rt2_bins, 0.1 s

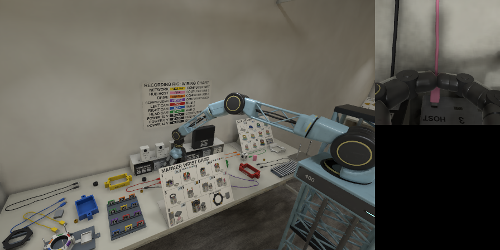R 411 -790 818, 4 0 -100, 100 8 4, 0, tips 0 -12 158, 30 95 176, 0 7 161, -30 108 170. Base. Camera 896 220 1636, -44 -81 -39, -88 46 5

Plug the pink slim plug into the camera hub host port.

0 128 127 129 128 128 128 254 128 128 128 128 128 128 128 128 128 128 128 128 128 128 128
